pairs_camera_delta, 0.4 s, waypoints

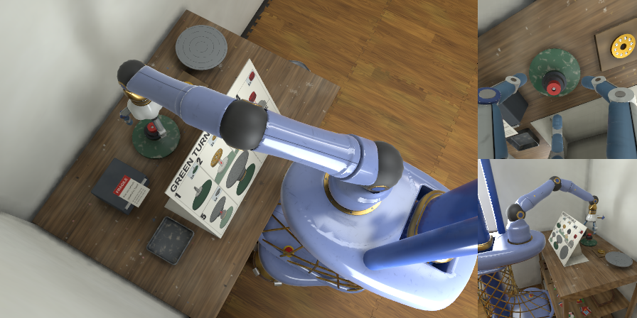R -250 -113 1195, -4 31 95, 99 -9 7, 93, tips 0 -62 147, 45 25 147, -44 25 147. Base. Camera 1231, 4 -31 -95

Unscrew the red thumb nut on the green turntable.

position x=-4 y=+8 z=-4 rotation rx=-0.1 ry=+1.1 rz=+3.3 grip=-33 thumb thumb_x=+0 thumb_y=+15 thumb_z=+0 index index_x=-17 index_y=-9 index_z=+0 middle middle_x=+16 middle_y=-9 middle_z=+0
